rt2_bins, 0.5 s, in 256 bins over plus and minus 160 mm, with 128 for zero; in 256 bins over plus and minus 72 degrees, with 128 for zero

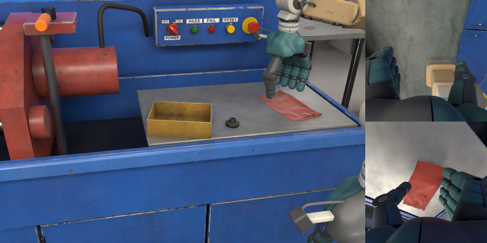R 442 -474 56, -1 -1 -100, -82 -57 1, 81, tips 0 -55 180, 43 52 184, 14 52 184, -14 52 184, -43 52 184. L 660 241 47, 0 0 -100, 0 -100 0, 156, tips 0 97 180, 43 -93 183, 14 -93 183, -14 -93 183, -43 -93 183. Camera 968 536 495, -18 -87 -46, -98 20 1

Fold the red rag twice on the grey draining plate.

0 119 109 118 127 129 88 121 128 128 128 128 128 128 128 128 128 128 128 128 128 128 128 128 128 128 128 128 128 0 128 128 128 128 128 128 128 128 128 128 128 128 128 128 128
